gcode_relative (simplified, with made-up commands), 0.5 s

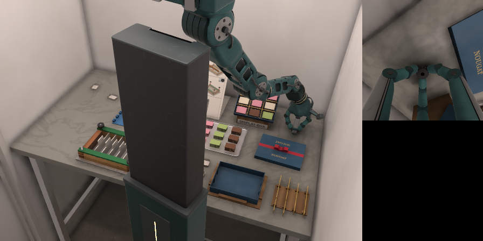R 566 -158 18, 0 0 -100, -71 71 0, 24, tips 0 -20 152, 17 10 152, -17 10 153. Base. Camera -661 -449 1012, 63 45 -63, 58 -81 0

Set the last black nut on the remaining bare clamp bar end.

G91 G1 X-0.8 Y1.5 Z35.4 A0.0 B0.0 C0.0 S7.9
M100 (index) -0.1 -1.1 -0.8
